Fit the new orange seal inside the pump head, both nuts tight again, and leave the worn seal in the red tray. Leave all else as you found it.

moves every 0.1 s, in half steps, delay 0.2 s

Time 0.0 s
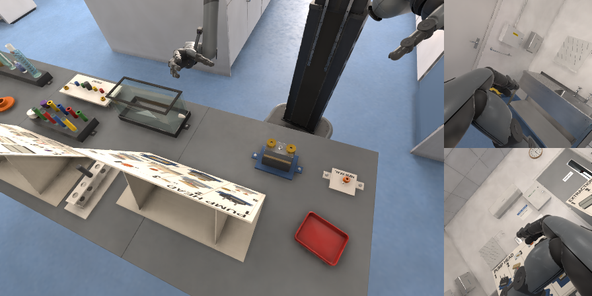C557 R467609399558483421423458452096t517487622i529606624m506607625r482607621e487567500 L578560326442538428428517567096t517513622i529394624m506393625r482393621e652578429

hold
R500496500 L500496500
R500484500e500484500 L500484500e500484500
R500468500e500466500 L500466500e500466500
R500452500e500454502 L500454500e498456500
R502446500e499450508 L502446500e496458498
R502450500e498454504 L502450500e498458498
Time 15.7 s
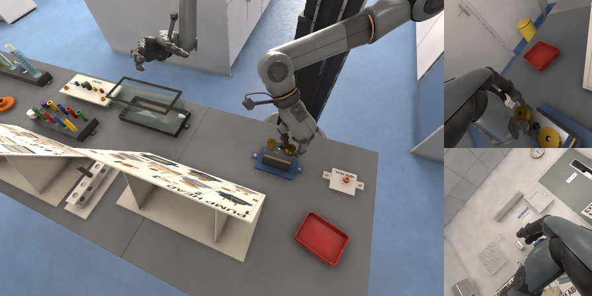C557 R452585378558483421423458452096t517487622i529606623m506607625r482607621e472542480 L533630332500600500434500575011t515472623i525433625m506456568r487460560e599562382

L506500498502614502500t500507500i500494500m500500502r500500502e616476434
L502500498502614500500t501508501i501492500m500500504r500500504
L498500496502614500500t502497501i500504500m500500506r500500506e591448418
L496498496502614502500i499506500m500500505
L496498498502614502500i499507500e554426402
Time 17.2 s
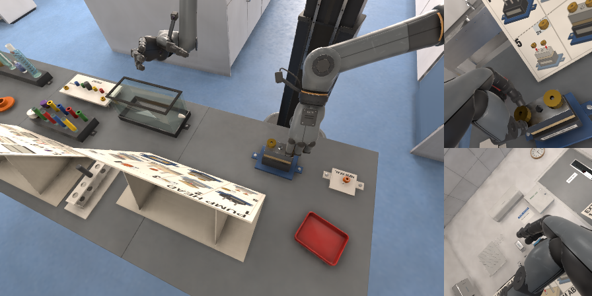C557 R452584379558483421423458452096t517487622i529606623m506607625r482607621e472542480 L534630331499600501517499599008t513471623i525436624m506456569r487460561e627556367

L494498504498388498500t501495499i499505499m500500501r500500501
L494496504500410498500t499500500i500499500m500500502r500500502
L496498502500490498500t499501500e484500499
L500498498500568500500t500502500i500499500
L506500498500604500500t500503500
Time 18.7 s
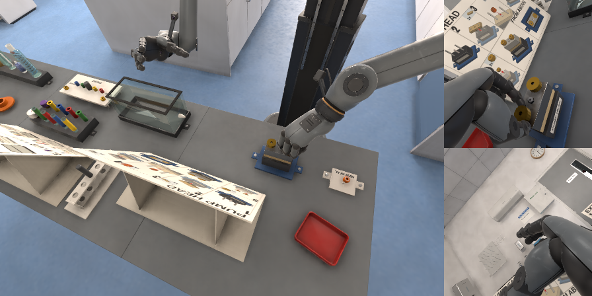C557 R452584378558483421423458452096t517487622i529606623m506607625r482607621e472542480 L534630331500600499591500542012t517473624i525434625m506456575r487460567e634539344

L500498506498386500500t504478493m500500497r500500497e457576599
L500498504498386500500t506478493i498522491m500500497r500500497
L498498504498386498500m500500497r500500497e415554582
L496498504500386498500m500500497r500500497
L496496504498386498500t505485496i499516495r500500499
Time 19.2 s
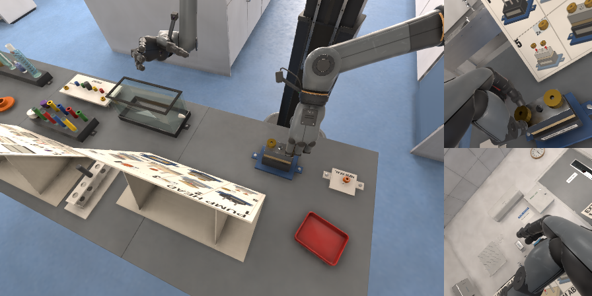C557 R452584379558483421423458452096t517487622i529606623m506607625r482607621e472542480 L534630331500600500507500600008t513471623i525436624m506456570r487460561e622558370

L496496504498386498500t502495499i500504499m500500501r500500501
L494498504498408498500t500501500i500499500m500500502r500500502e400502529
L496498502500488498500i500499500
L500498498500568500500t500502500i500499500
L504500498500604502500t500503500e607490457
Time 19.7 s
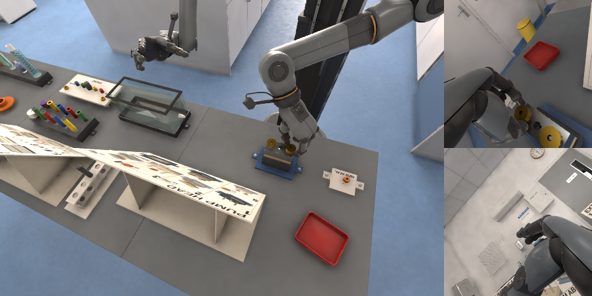C557 R451585379558483421423459452096t517487622i529606623m506607625r482607621e472542480 L533630332500600500439500579011t513472623i525433625m506456570r487460562e601562380

L504500498500612502500t501508500i501495500m500500501r500500501
L502500496502614502500t502510500i501492499m500500503r500500503e603462429
L498500496502614502500t503496501i499504500m500500505r500500505
L496498494502612502500t502494500i499505500e574438411
L496498494502612502500i499509500
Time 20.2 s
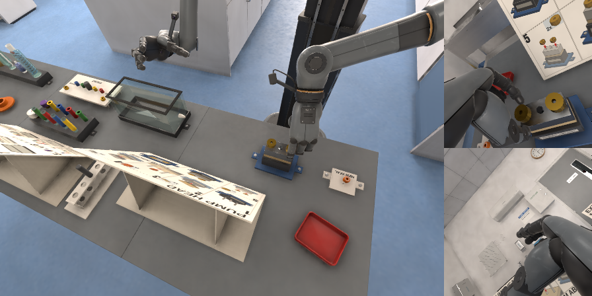C557 R452584379559483421423458452096t517487622i529606623m506607625r482607621e472542480 L534630332501600500525500597022t515480623i526427625m506456572r487460564e623557369

L498496494502612502500t501495500e527418394
L498496494502602504500t501501500i500501500
L500496494502560504500t501492498i499509497m500500498r500500498
L500496496502520502500t501484495i499518493m500500497r500500497
Lt501478493i498523491m500500497r500500497
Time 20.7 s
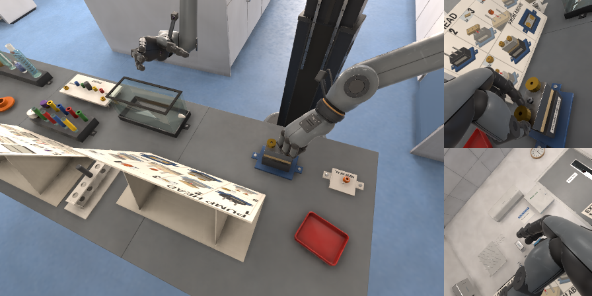C557 R452584379558483421423458452096t517487622i529606623m506607625r482607621e472542480 L534630331500600499594500535012t517474624i525434625m506456575r487460567e634539344

Lm500500497r500500497
L500496498500490500500t503479493m500500497r500500497
L500498500500450500500t505479494m500500497r500500497e509540549
L500496502500410500500t505483495i498518493m500500497r500500497
L502496504498390500500t506484496i499515495m500500497r500500497e485580605
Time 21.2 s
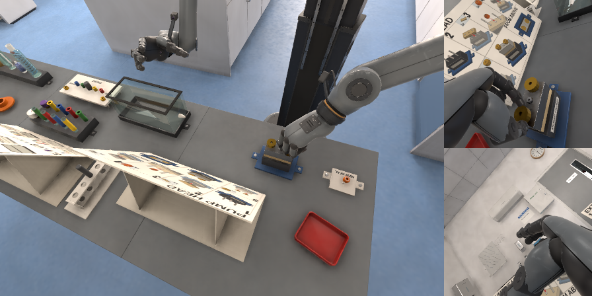C557 R452584379558483421423458452096t517487622i529606623m506607625r482607621e472542480 L533630331500600500592500538009t514471623i525436624m506456570r487460562e634537342

L502498504498386498500t507482495i499518494m500500497
L500498504498388498500t506480493i498520492m500500497r500499498
L498498504498388498500t506479493i498522491m500500497e414554584
L498498504498386498500m500499498r500499499
L496498504498386498500t505485496i499515495e389524550
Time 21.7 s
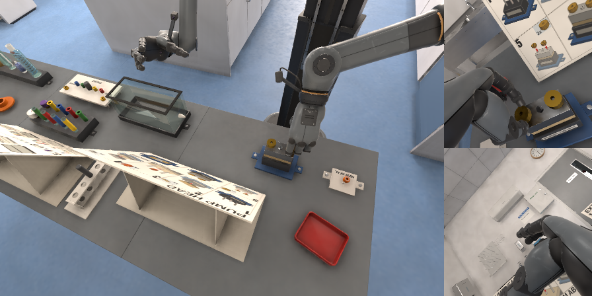C557 R452584379558483421423458452096t517487622i529606623m506607625r482607621e472542480 L534630331500600501517499599009t514471623i525436625m506456565r487459558e627556367

L494498504498388498500t502495499i500504499m500500501
L494498504498410498500t500501500i500499500r500501501
L496498502500488498500i500498500e484500501
L500498500500568498500t500502500i500499500
L506500500502606500500t500503500i500499500
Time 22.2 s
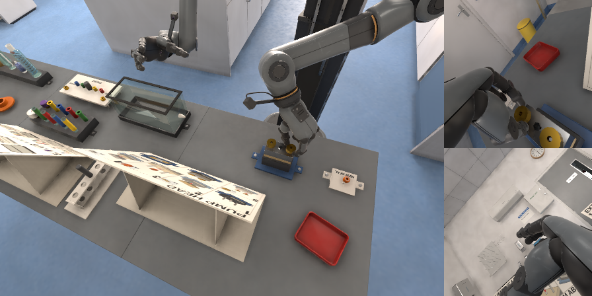C557 R452584379558483421423458452096t517487622i529606623m506607625r482607621e472542480 L533630332499600500434500575011t514472623i525434625m506456565r487459558e600562381

L506500500502612502500t501507500i501495500m500501502r500500501e612474440
L502500498500614502500t502509500i501492500m500500505r500500505
L498500496502614502500t503496501i500504500m500500510r500500508e591448418
L496500496502614502500t502494501i500505500m500500508r500500507
L496500496502612502500t501494500e552428404
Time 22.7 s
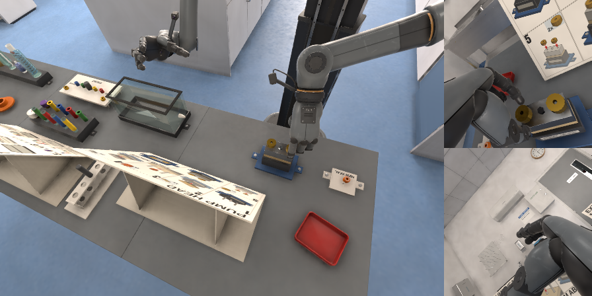C557 R452584379559483421423458452096t517487622i529606623m506607625r482607621e472542480 L534630332501600499524500597022t515480623i526428625m506456568r487460562e623557368

L498498498502612502500t500494500i499505500
L500496496502592502500t500493498i499507498m500500499r500500499
L500498498502512502500t501485496i499515495m500500497r500500497
L500500500502432502500t502478492i498523490e498550564
L500498504500394502500i498521492m500500497r500500497
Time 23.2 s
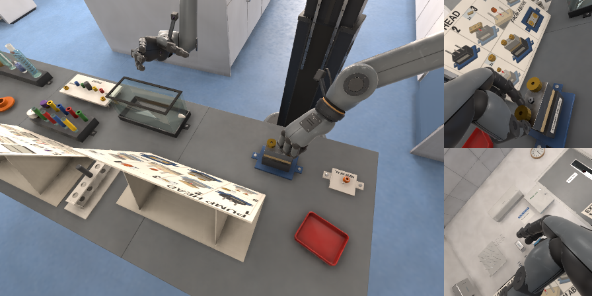C557 R452584378558483421423458452096t517487622i529606623m506607625r482607621e472542480 L534630331501600500588500547010t516472623i525435625m506456574r487459565e635541346

L500498504498386500500t505478493i498521492m500500497r500500497e457574599
L500498504498386498500t507479493m500500497r500500497
L498498502498386498500i498522491m500500497r500500497e413554582
L498498502498386498500
L496498504498386498500t505485496i499516495e389526552
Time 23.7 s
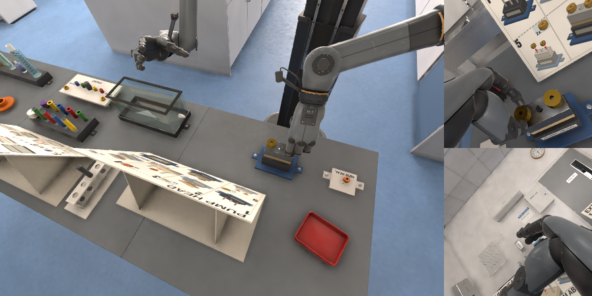C557 R452584379558483421423458452096t517487622i529606623m506607625r482607621e472542480 L534630332500600500518500598008t514470623i525436624m506456569r487459561e627555366

L496498504500386498500t502495499i500504499m500500501r500500501
L496498502500408498500t499500500i500499500
L496498502500488498500t500501500i500498500e484500501
L500498500500568500500t500501500i500498500
L506500498500604502500t500503500i500499500
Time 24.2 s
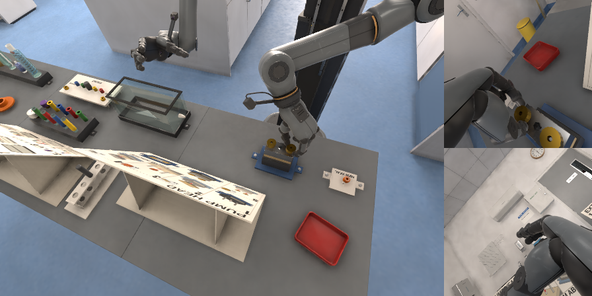C557 R452584379558483421423458452096t517487622i529606623m506607625r482607621e472542480 L533630332500600500434499575011t513472623i525433625m506456569r487459561e600562380

L504500498500612502500t501508500i501495500m500500502r500500501e608474438
L502500498500614502500t503511500i501493500m500500504r500500504
L498500496502612502500t504496500i500504500m500500506r500500506e589446418
L496500496502612502500t502494500i499506500m500500504
L496498496502612502500i500505500r500500502
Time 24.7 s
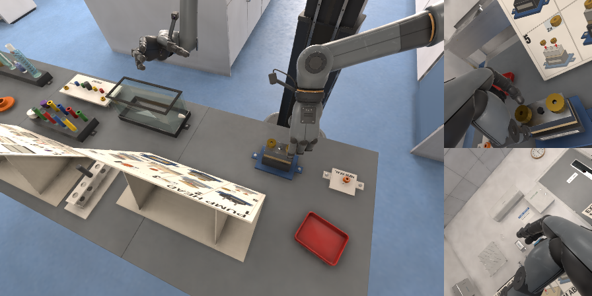C557 R452584379559483421423458452096t517487622i529606623m506607625r482607621e472542480 L534630332500600500524500597023t515481623i526427625m506456572r487460563e624557367

L498498496502614502500t500496500i499505500e525420398
L500498496502592502500t500500501i500501500
L500498496502510502500t501494499i499508498m500500499r500500499
L500498500502430502500t502485496i499517494m500500497r500500497e500552564
L500498506500394502500t502478492i498522491
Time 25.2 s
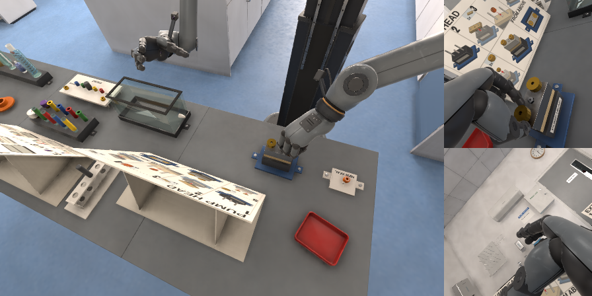C557 R452584378558483421423458452096t517487622i529606623m506607625r482607621e472542480 L534630331501600499591500542012t516473624i525433625m506456575r487459567e634539344

L500498506498388500500t503479493m500500497r500500497e457574597
L498496504498386500500t505479493i498522491m500500497r500500497
L498498502498384498500i498523491m500500497r500500497
L498498502498384498500t507480493m500500497r500500497e397544573
L496496504498386498500t505485496i499516495r500500499
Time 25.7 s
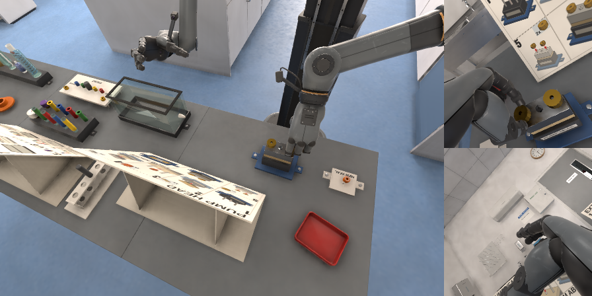C557 R452584379558483421423458452096t517487622i529606623m506607625r482607621e472542480 L534630332499600501518500598008t513470623i525436624m506456570r487459562e627555365

L496496504498386498500t502495499i500504499m500500501r500500501
L494496504500408498500t499500500i500499500m500500502r500500502
L496498502500488498500t500501500i500498500e484498499
L500498498500566500500t500502500i500499500
L506500498500604502500t500503500i500499500
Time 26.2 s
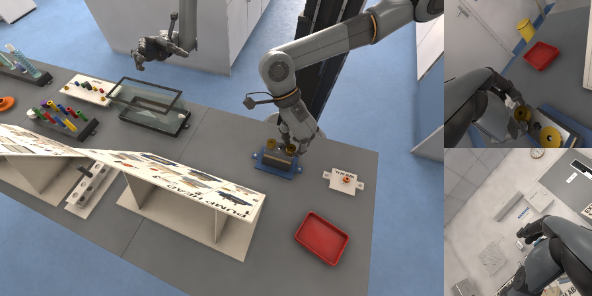C557 R451585379558483421423458452096t517487622i529606623m506607625r482607621e472542480 L533630332500600500439500579011t513471623i525433625m506456570r487459562e601562380

L504500498502612502500t501507500i501495500m500500501r500500501e610476442
L502500498502612502500t503510500i501493500m500500503r500500503
L498500496500612502500t504497501i500505500m500500505r500500505e591450420
L496500496500612502500t503495501i500505500
L496498494502612502500i499506500r500500502e552428404
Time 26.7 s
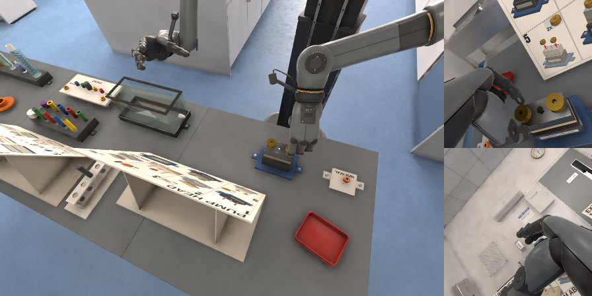C557 R452584379559483421423458452096t517487622i529606623m506607625r482607621e472542480 L534630332501600500524500597022t515480623i526428625m506456572r487459564e623557369

L498496496504612502500t500495500i500501500
L500496494502592502500t500498499i500503499
L498498496502510504500t501491498i499511497m500500498r500500498e501490488
L498498500502430502500t502484495i499520494m500500497r500500497
L498498504500394500500t502478493i498522492m500500497r500500497
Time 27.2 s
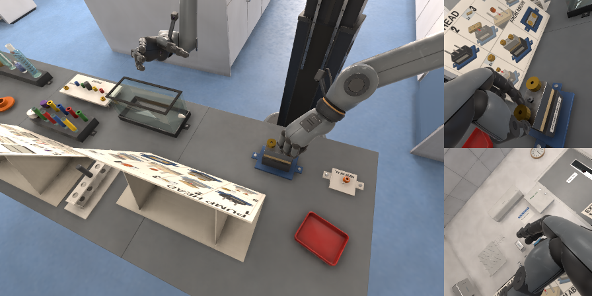C557 R452584378558483421423458452096t517487622i529606623m506607625r482607621e472542480 L534630331501600500588500547011t517472623i525434625m506456574r487459567e635540346

L500498504498386500500t504478493m500500497r500500497e457576601
L498498504498384500500t506478493i498522492m500500497r500500497
L498498502498384500500i498523491m500500497r500500497e412554584
L498498502498386498500m500500497r500500497
L496498504498386498500t505485496i499516495r500500499e387526552
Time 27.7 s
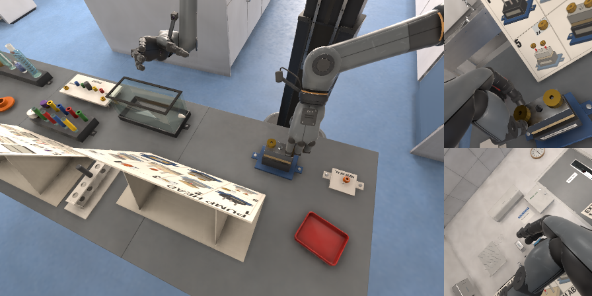C557 R452584379558483421423458452096t517487622i529606623m506607625r482607621e472542480 L534630332499600501507499600008t513470623i525436625m506456569r487459561e622558371

L496498504500384498500t502495499i500504499m500500501r500500501
L496498502500406498500t500500499i500499500m500500502r500500502
L496498502500488498500t500501500i500498500e482500499
L500498498500568500500t500502500i500499500
L506500498500604500500t500503500i500499499
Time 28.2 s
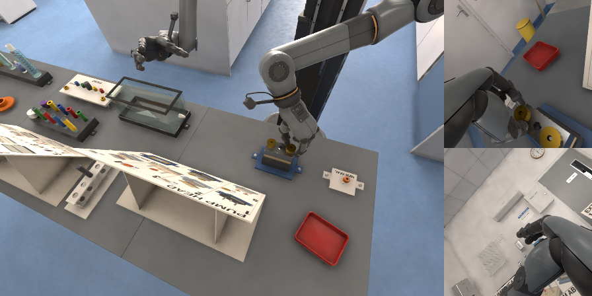C557 R452584379558483421423458452096t517487622i529606623m506607625r482607621e472542480 L533630332499600500434500575010t513471623i525433625m506456569r487459562e600562380

L506500498500610502500t501507500i501495500m500500501r500500501e608474440
L502500498502612502500t503510500i501492500m500500503r500500503
L498500496502612502500t504497501i500504500m500500505r500500505e589448420
L496500494502612502500t502495501i499505500
L496498494502612502500i500505500e550428406
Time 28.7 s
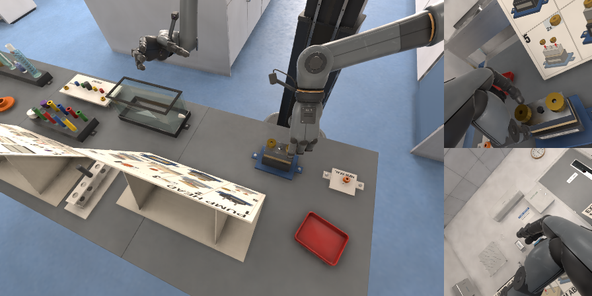C557 R452584379559483421423458452096t517487622i529606623m506607625r482607621e472542480 L534630332501600500525500597022t515480623i526427625m506456572r487459564e624557368

L496496496502612504500t500495500i500501500
L498496494502600504500t501496499i500504499
L498496494502560502500t501490497i499511497m500500498r500500498
L498496494502520502500t501483494i498520493m500500497r500500497
Lt501479493i498523492m500500497r500500497
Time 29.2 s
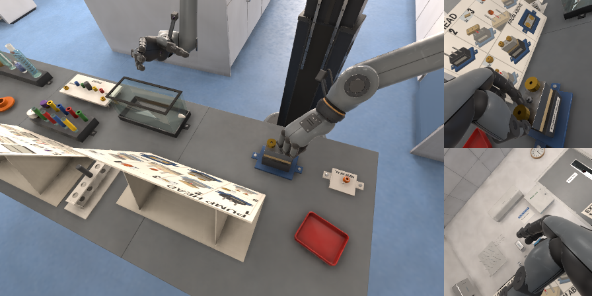C557 R452584378558483421423458452096t517487622i529606623m506607625r482607621e472542480 L534630331501600499595500533010t517471623i525433625m506456574r487459567e634537341

Lt502479493m500500497r500500497
L498496496500488500500t503479493m500500497r500500497
L498496496500448500500t504479493m500500497r500500497e507538544
L500496494500410500500i498521492m500500497r500500497
L500496496498390500500
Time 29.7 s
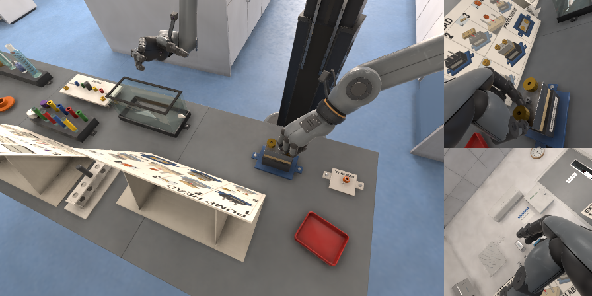C557 R452584379558483421423458452096t517487622i529606623m506607625r482607621e472542480 L534630332500600500592499538008t515470623i525435625m506456569r487459562e634537342

L502496498496386498500t505478493m500500497r500499497e457574597
L500496498498388498500
L500498498498388498500m500500497r500499498
L500498500498388498500e401542571
L500496502498388498500t504483495i499514495m500499499r500499499
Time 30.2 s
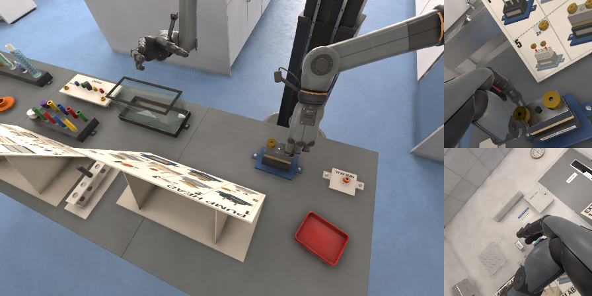C557 R452584379558483421423458452096t517487622i529606623m506607625r482607621e472542480 L533630332499600501517499599009t515471623i525436624m506456565r487458558e627555365

L500496502498390496500t502495499i500504499m500500501r500500501
L498498502500410496500t500501500i500499500
L500498502500490498500t500501500i500499500e488498499
L502498500500570500500t500502500i500499500
L508500499500608500500t500503500i500498500
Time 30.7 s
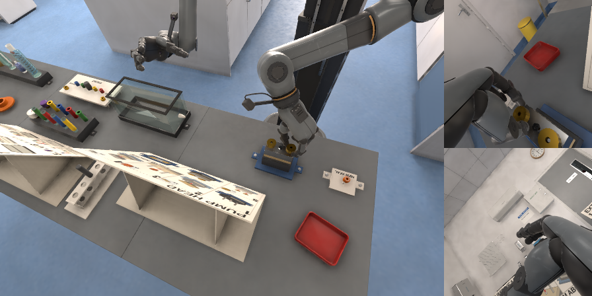C557 R451585379558483421423459452096t517487622i529606623m506607625r482607621e472542480 L532629331500600500438500578011t514472623i525434625m506456565r487458558e601562380

L506500500500616502500t501507500i501494500m500500502r500501501e616476440
L504502500502616502500t502510500i501492500m500500506r500501505
L500502500502616500500t502495500i499504500m500500510r500501508e595448419
L498500500502614502500t501493500i499504500r500501507
L498500500502614502500i500505500m500500504e556428404
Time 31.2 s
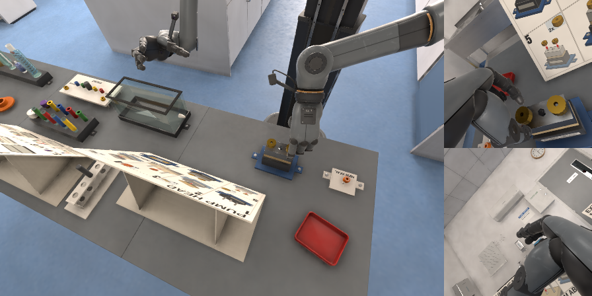C557 R452584379559483421423458452096t517487622i529606623m506607625r482607621e472542480 L534630331501600499533500594021t516480624i526429625m506456571r487459563e627555364

L500498500502616502500t500499500i499505500
L502498498502596502500t501493499i500506499m500500499r500500499
L502498500502514502500t501485496i499512496m500500497r500500497
L502500504502432500500t502477493i498519492e501550566
L503500510502396500500t503477492i499519492m500500497r500500497
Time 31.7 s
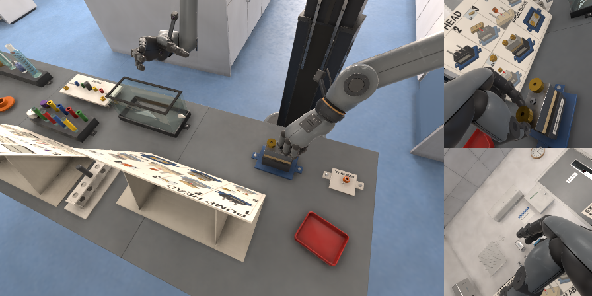C557 R452584378558483421423458452096t517487622i529606623m506607625r482607621e472542480 L533630330500600499588500548011t516474624i525437624m506456574r487460565e635541346

L501498510500388500500t506477493i499520492m500500497r500500497e459572599
L499498510498388500500m500500497r500500497e434564591
L497498508498388500500m500500497r500500497e415554582
L495498508498388498500t508479493m500500497r500500497e399542575
L492498507500388498500t507485496i499514495r500500499e387526554
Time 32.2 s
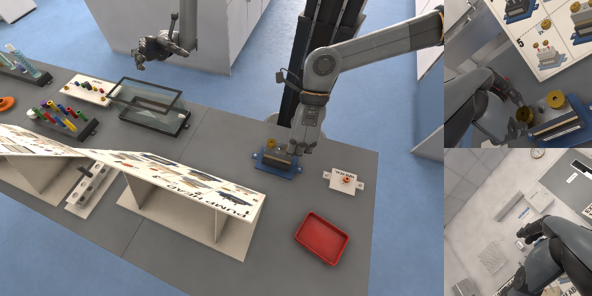C557 R452584379559483421423458452096t517487622i529606623m506607625r482607621e472542480 L534630331500600500516500599008t512471623i525438624m506456569r487460561e627555366

L490498507500390498500t502495499i500504499m500500501r500500501e382512538
L488498505498410498500t500501500i500499500m500500502r500500502e399502525
L490498501500490500500t501501500i500499500
L496500498500570500500t501502500i500499499
L504502500500608500500t501503500i500500499
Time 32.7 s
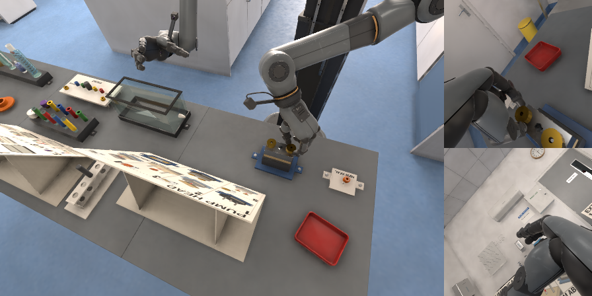C557 R452585379558483421423458452096t517487622i529606623m506607625r482607621e472542480 L533629331500600500438500578011t512472623i525434625m506456569r487460561e601562379

L506500500500614502500t501507500i500494500m500500502r500500501e612474438
L504500500502614502500t503510501i501491501m500500504r500500503
L500500498502614500500t505496501i500501501m500500505r500500506e591448418
L498500498502616502500t504494501m500500504
L498500498502614502500t502493500i500505500
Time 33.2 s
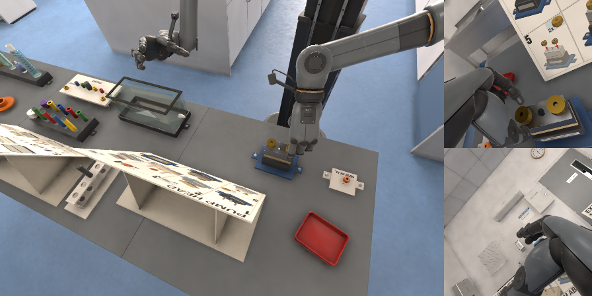C557 R452584379558483421423458452096t517487622i529606623m506607625r482607621e472542480 L534630331500600500523500597023t514481623i526428625m506456572r487460563e623557368

L498500500502614502500t500499500i499505500e527418398
L500498498502594502500t500495499i500503499
L502498498502512502500t500488497i499509497m500500498r500500498
L502500502502432502500t502480494i499517494m500500497r500500497e503552566
L501498508502396500500t503476492i498519492m500500497r500500497
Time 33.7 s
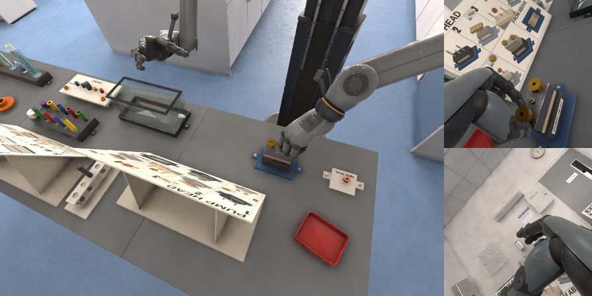C557 R452584379558483421423458452096t517487622i529606623m506607625r482607621e472542480 L533630330500600498591500542013t517475624i525435625m506456575r487460567e634539344

L501498508500388500500t505478493m500500497r500500497
L499498508498386500500t506478493i498520492m500500497r500500497e434566595
L496498506498386498500t508479493m500500497r500500497e413554582
L492498507498388498500m500500497r500500497
L492498507498388500500t506484496i499514495r500500499
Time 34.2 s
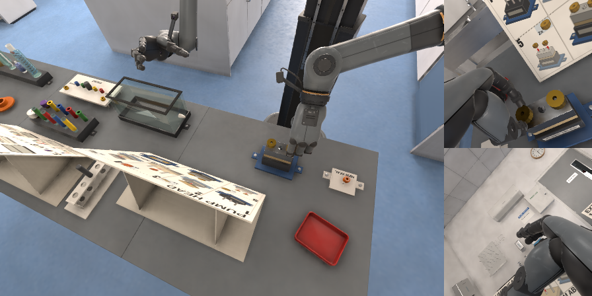C557 R452584379558483421423458452096t517487622i529606623m506607625r482607621e472542480 L534630331500600500517500599008t513471623i525437624m506456570r487460562e627555366

L490498505498388500500t502495499i500504499m500500501r500500501e379514548
L488498503500408498500t501500500i500499500m500500502r500500502e398500527
L490498501500490498500t501501500i500498500e482498499
L496498498500570500500t501502500i500499500e568498475
L506502498500606500500t500503500i500500499
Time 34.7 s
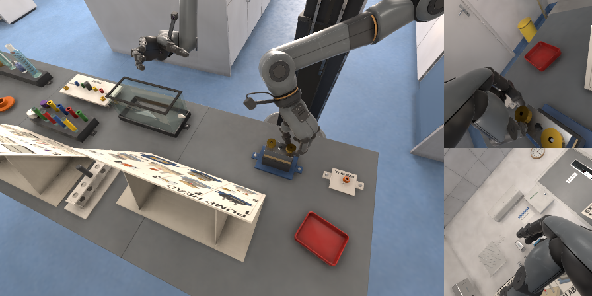C557 R452585379558483421423458452096t517487622i529606623m506607625r482607621e472542480 L533629331500600500438500579011t513472623i525434624m506456569r487460562e601562380

L506500500502612502500t501507500i501495500m500500501r500500501e612478442
L504500500502614502500t503510500i501492500m500500503r500500503
L498500498502614502500t504497501i500501501m500500505r500500505e593450421
L496500496502614502500t503494501
L498498496502612502500i499509500r500500502e554426404
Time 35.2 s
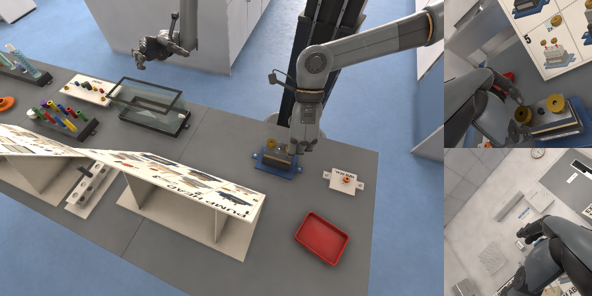C557 R453584379558483421423458452096t517487622i529606623m506607625r482607621e472542480 L534630331501600500524500597022t515481623i526429624m506456572r487460564e623558369

L498498498502614502500t500494500i499505500
L500498496502592502500t500497499i500501499
L502498498502512502500t501489497i499509497m500500498r500500498e505490488
L500498500502432502500t502481494i499518493m500500497r500500497
L499498508500394502500t502478493i498521492m500500497r500500497e483576599
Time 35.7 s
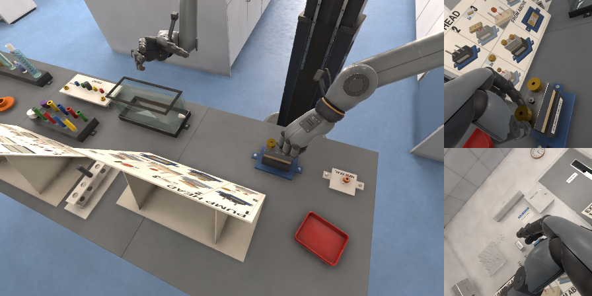C557 R452584378558483421423458452096t517487622i529606623m506607625r482607621e472542480 L534630330501600499588500547011t517473623i525435624m506456574r487460566e635541346

L500498506498386500500t504478493m500500497r500500497e455572599
L498498504498386500500t506479493i498521492m500500497r500500497
L496498504500386500500m500500497r500500497e413554584
L496498504500386498500t508479494m500500497r500500497
L494498504498386498500t506485496i499515495r500500499e387526552
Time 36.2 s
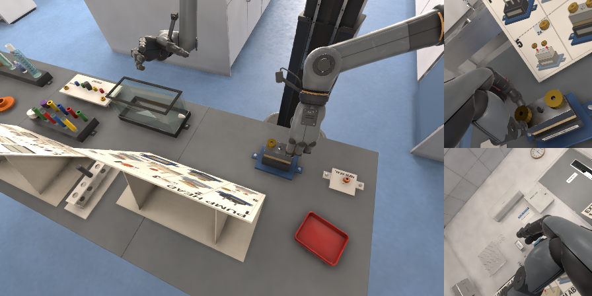C557 R452584379558483421423458452096t517487622i529606623m506607625r482607621e472542480 L534630331499600501507499600009t513471623i525437624m506456569r487460561e622558371

L492498505498386498500t502495499i500504499m500500501r500500501
L492498503498408498500t500500499i500499500m500500502r500500502
L494498500500490498500t500501500i500498500e484498499
L498498498500568500500t500502500i500499500
L506500498500604500500t500503500i500499499
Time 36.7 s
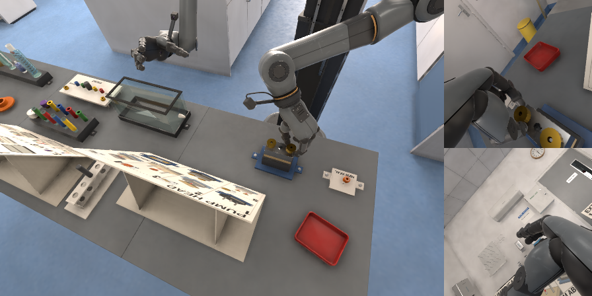C557 R451585379558483421423458452096t517487622i529606623m506607625r482607621e472542480 L533629331500600500439500579011t512472622i525434625m506456569r487460562e601562380

L506500500502612502500t501507500i500494500m500500501r500500501e612476440
L504500498502614502500t503509500i501492500m500500503r500500503
L498500496502614502500t505497501i500502501m500500505r500500505e591448418
L496500496502612502500t503495501i499506501
L496498496502612502500e552428406
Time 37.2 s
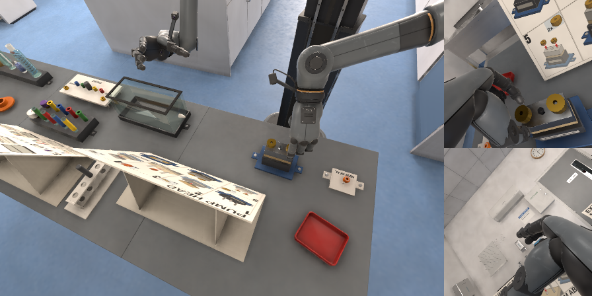C557 R452584379559483421423458452096t517487622i529606623m506607625r482607621e472542480 L534630331501600500534500594021t515480623i526429625m506456572r487460565e628554364

L498496496502612502500t500495500i499506500m500500501
L500496496502602502500t500495500i500502500e503418398
L500498496502562504500i500501499
L500498496t501496499i499510497r500500499
Lt501488496i498519494m500500497r500500497
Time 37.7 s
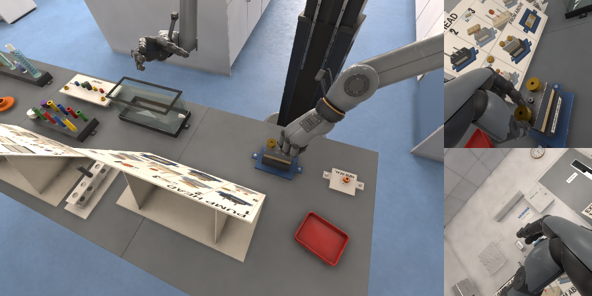C557 R452584379558483421423458452096t517487622i529606623m506607625r482607621e472542480 L534630331501600499594500535012t517473624i525434626m506456575r487460567e634539344

Lt502479493i498526490
L500498500500490500500t502478493i498525490m500500497r500500497
L500498502500450500500t504478493m500500497r500500497
L500498504500410500500m500500497r500500497e502570590
L502496504500390500500m500500497r500500497
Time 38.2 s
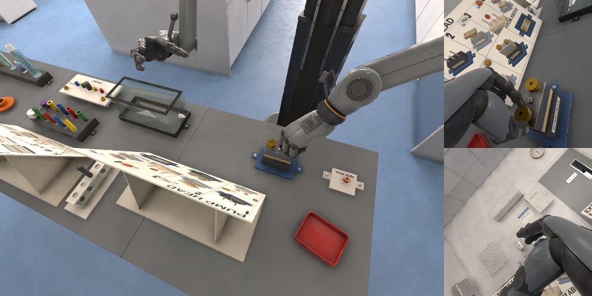C557 R452584379558483421423458452096t517487622i529606623m506607625r482607621e472542480 L533630331500600500592500538009t514472623i525437625m506456571r487460563e634537342

L502498504498386498500t507480493i498522491m500500497r500500497e457574599
L500498506498386498500
L498498506498388498500t507482494i498520492m500500497r500499498e415554582
L498498506498388498500m500500497r500499498
L496498506498386498500t506486497i499515495m500500499r500500499e389526552
